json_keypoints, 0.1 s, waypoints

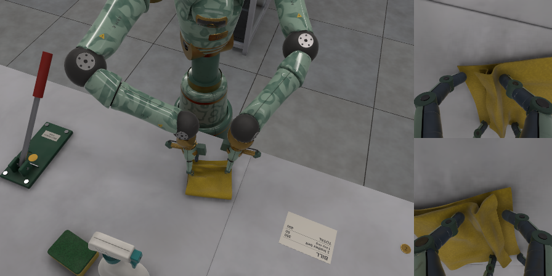R 351 -186 18, 9 11 -99, -80 60 0, 34, tips 0 -23 96, 0 22 97. L 380 -98 15, -8 -11 -99, 80 -60 0, 30, tips 0 20 96, 0 -20 97. Camera 804 -387 825, -53 27 -81, 40 91 4
{"right": {"points": [340.4, -200.0, 136.9, 372.2, -202.8, 18.1, 329.3, -170.1, 18.2], "thumb": [0.0, -22.6, 96.5], "index": [0.0, 22.3, 96.8]}, "left": {"points": [390.4, -84.9, 134.3, 400.2, -113.1, 15.5, 360.7, -83.2, 15.4], "thumb": [0.0, 20.3, 96.4], "index": [0.0, -20.1, 96.7]}}

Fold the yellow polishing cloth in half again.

{"right": {"points": [344.7, -202.1, 144.4, 377.0, -202.5, 25.7, 331.4, -173.1, 25.6], "thumb": [0.0, -23.0, 96.6], "index": [0.0, 22.7, 96.7]}, "left": {"points": [394.0, -87.4, 145.3, 405.8, -114.7, 26.4, 364.0, -87.6, 26.4], "thumb": [0.0, 20.8, 96.1], "index": [0.0, -20.3, 96.6]}}
